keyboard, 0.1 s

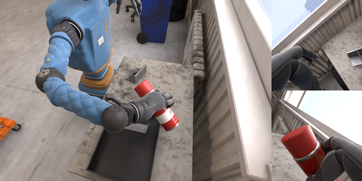R 61 462 290, 30 90 33, 80 -42 42, 57, tips 17 7 124, 27 80 125, 6 81 124, -16 80 121. L -57 330 803, 0 100 0, -97 0 26, 96, tips 17 13 122, 29 -106 123, 6 -107 125, -18 -107 121. Camera 1439, -4 79 62, 100 5 0

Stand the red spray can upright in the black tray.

R> a5 r2 s4 i2 e2 j1 x15
